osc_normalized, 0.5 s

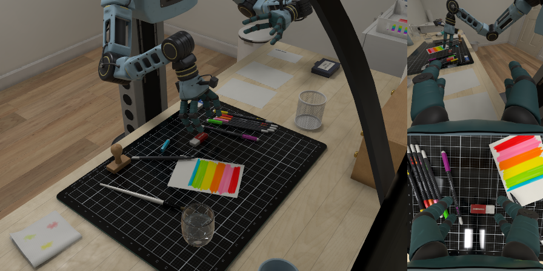R 535 -391 71, 39 2 -92, 5 -100 0, 75, tips 19 -46 131, 19 45 131, -19 45 131, -19 -45 132. L 439 55 159, -24 -95 -20, -97 26 -4, 112, tips 19 66 131, 19 -66 131, -19 -66 131, -19 66 131. Camera 1101 -1154 746, -47 64 -61, 80 60 1

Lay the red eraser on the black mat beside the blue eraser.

[0.042, -0.067, -0.062, -0.005, 0.017, -0.002, -0.35, 0.000, 0.000, 0.000, 0.000, 0.000, 0.000, 0.000, 0.000, 0.000, 0.000, 0.000, 0.000, -0.001, -0.002, 0.000, 0.000, 0.000, 0.000, -1.00, 0.000, 0.000, 0.000, 0.000, 0.000, 0.000, 0.000, 0.000, 0.000, 0.000, 0.000, 0.000]
